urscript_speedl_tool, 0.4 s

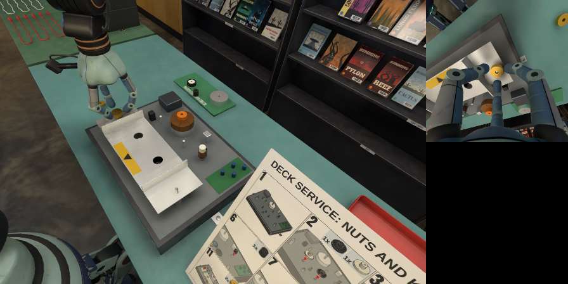R -217 375 432, 0 100 0, 35 0 94, 32, tips 0 -24 146, 20 12 147, -20 12 147. Base. Camera 1295, 5 75 66, 100 -6 0

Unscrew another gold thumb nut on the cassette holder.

speedl(in_tool([0.000, 0.000, 0.011, 0.00, 0.00, 0.55]), a=5)
rq_move(199)
set_thumb([0.000, 0.000, 0.000])
set_index([0.000, 0.000, 0.000])
set_middle([0.000, 0.000, 0.000])
set_base([0.000, 0.000, 0.000])
